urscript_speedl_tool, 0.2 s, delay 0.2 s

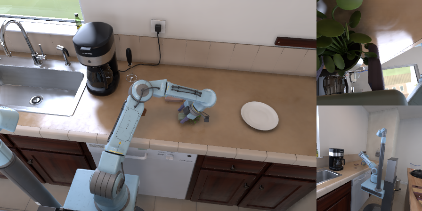R 142 999 750, -54 84 -6, 11 -1 -99, 72. Base. Camera 1945, 1 76 65, 100 -1 0

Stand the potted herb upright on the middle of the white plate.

speedl(in_tool([0.003, -0.005, 0.005, 0.00, 0.00, 0.00]), a=5)
rq_move(0)
set_base([0.000, 0.000, 0.00])
